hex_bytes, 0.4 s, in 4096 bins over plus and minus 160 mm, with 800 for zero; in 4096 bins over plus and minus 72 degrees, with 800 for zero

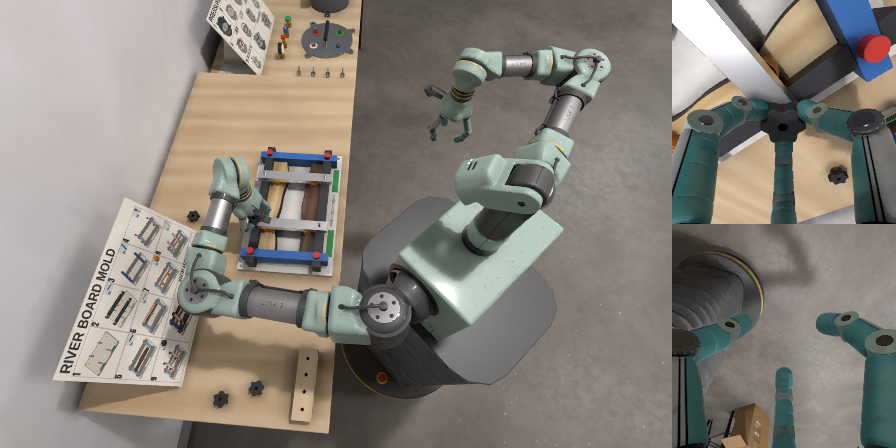R 328 832 712, 0 100 0, 91 0 40, 64, tips 0 -40 147, 35 20 147, -35 20 146. L -256 905 453, 0 100 0, -22 0 -98, 27, tips 0 21 146, 19 -12 146, -19 -11 146. Base. Camera 1002, -1 90 43, 100 1 0

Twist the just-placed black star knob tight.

8008008008008008008CC8008008008008008008008008007FF80780C7FE801913EAA8007B97C27B383379A85682979C800800800
